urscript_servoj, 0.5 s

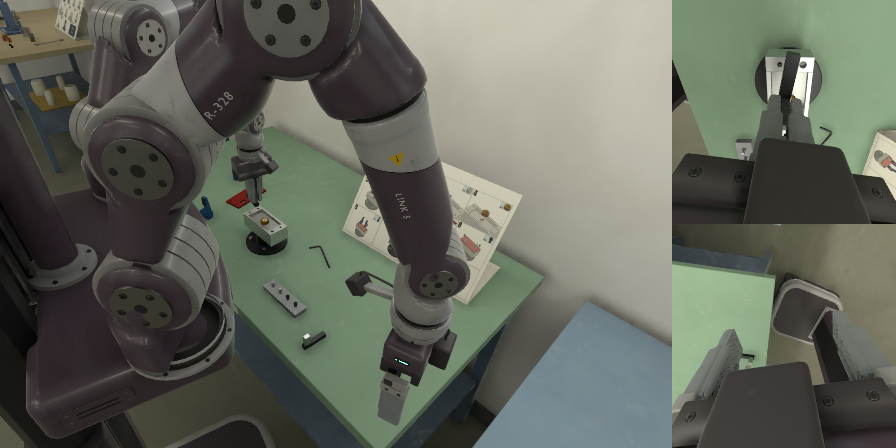R joints 31 13 21 124 0 23 26, 308 -338 1086, 0 0 -100, -84 -54 0, 94. L joints 31 29 46 92 -2 14 65, 347 364 949, -1 1 -100, 100 7 -1, 9. Torso joints 855. Base. Camera 58 -560 1602, 40 68 -62, 87 -49 3
servoj([0.5434, 0.2237, 0.3661, 2.1556, -0.0023, 0.3979, 0.4569]) # right
rq_move(0) # right
servoj([0.5438, 0.4988, 0.7975, 1.6060, -0.0400, 0.2426, 1.1339]) # left
rq_move(230) # left
set_torso([0.855])
set_base([0.000, 0.000, 0.0000])

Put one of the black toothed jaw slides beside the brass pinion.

servoj([0.5456, 0.2219, 0.3663, 2.1578, 0.0015, 0.3976, 0.4512]) # right
servoj([0.3665, 0.5987, 0.7995, 1.5280, 0.0290, 0.2148, 1.4213]) # left
rq_move(255) # left
set_base([0.000, 0.000, -0.0002])
